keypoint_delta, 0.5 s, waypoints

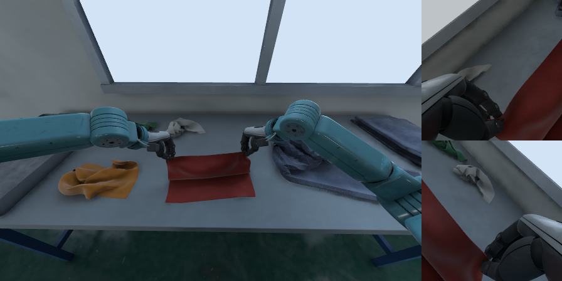R 132 361 360, -10 99 -4, -34 0 94, 0, tips 14 45 122, 22 54 125, 5 54 124. L -147 363 338, 15 99 -4, -22 0 -98, 0, tips 17 -45 122, 23 -55 124, 4 -53 123. Base. Head 0 40. Camera 467, 0 64 77, 100 0 0

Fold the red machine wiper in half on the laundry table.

R496479552499500502500500502t504520491i498484492m500494497 L497479551496501503494501504t502481491i497515493m500506497 B500500500
